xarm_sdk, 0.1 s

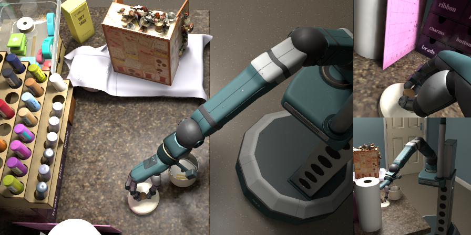R 176 755 43, -26 37 -89, 59 79 16, 13, tips 16 34 124, 21 62 125, 4 63 125. Camera -120 896 1157, 33 -30 -90, -68 -73 -1
arm.set_servo_cartesian([176.1, 755.3, 42.7, 170.1, -24.7, 147.6])
arm.set_gripper_position(116)
arm.move_thumb(16.3, 34.1, 123.5)
arm.move_index(21.3, 61.6, 124.9)
arm.move_middle(4.0, 62.6, 124.5)

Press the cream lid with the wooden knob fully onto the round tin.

arm.set_servo_cartesian([176.1, 755.4, 40.7, 170.2, -24.7, 147.5])
arm.set_gripper_position(0)
arm.move_thumb(17.1, 52.1, 116.2)
arm.move_index(20.3, 49.6, 120.9)
arm.move_middle(4.0, 54.6, 122.5)
